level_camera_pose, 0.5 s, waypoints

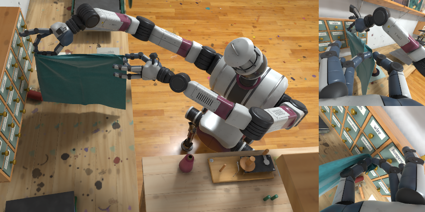R -384 804 761, -76 35 -55, -62 -63 47, 0, tips 0 -10 144, 23 77 146, 0 7 145, -23 77 145. L -45 809 759, -89 2 46, 46 0 89, 0, tips 0 10 144, 23 -78 146, 0 -8 145, -23 -77 145. Camera 1189, 8 83 55, 99 -10 0
R404701440424535445438437547000t500500500i500500500m500500500r500500500 L489702440411502546546500589000t500500500i500500500m500500500r500500500

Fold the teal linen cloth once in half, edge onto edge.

R403701441423534445438437547001t500509496m500487494 L488702440412501547547500588000t500491496m500513494
